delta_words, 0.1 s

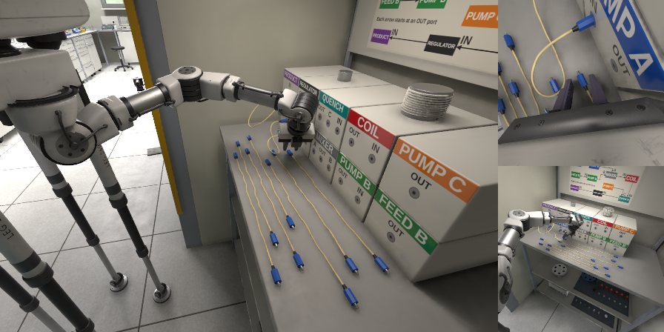R 150 417 734, -1 85 52, 100 0 1, 30. Base. Camera 454, 0 56 83, 100 0 0

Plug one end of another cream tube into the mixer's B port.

R right 1 down 7 away 1 cw 1 B500500500
